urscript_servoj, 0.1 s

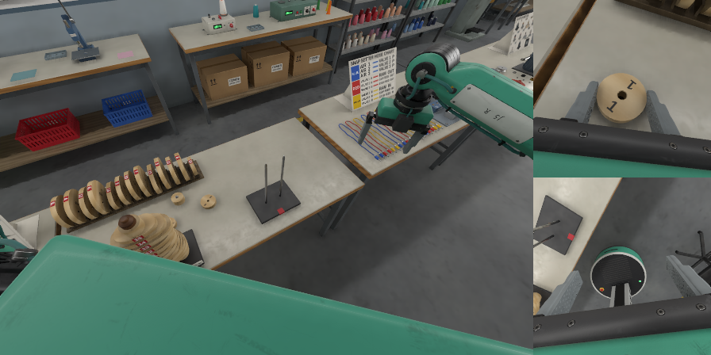R joints 83 41 -76 97 -94 100 -120, 611 -208 1234, 0 0 -100, -9 -100 0, 110. L joints 23 69 -121 68 -33 -52 8, 187 785 761, 48 61 -64, 78 -62 -1, 61. Torso joints 854. Base. Camera 127 18 1637, 59 13 -80, 22 -98 0
servoj([1.4440, 0.7165, -1.3178, 1.6962, -1.6427, 1.7460, -2.0949]) # right
rq_move(0) # right
servoj([0.3958, 1.1998, -2.1204, 1.1915, -0.5696, -0.9134, 0.1454]) # left
rq_move(114) # left
set_torso([0.854])
set_base([0.000, 0.000, 0.0000])

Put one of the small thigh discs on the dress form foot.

servoj([0.4149, 1.2433, -2.1161, 1.2470, -0.5774, -0.9166, 0.1192]) # left
rq_move(137) # left
set_base([0.000, 0.000, -0.0002])
